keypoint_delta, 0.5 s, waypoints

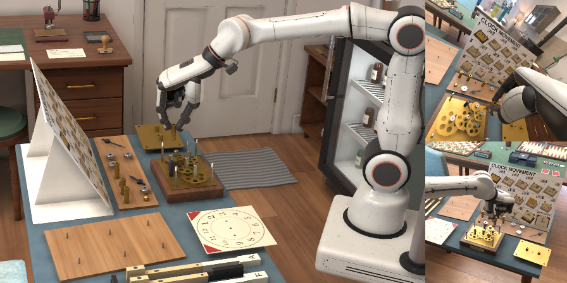R -51 757 1600, -6 100 -1, -100 -6 -3, 0, tips 21 53 176, 23 82 177, 10 64 89, -14 60 80, -31 60 72. Base. Camera 913, 3 45 89, 100 -7 0

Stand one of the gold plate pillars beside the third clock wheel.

R560504536508499504499500504t501509497i501492497m500500500r499500501l501500500 B500500500
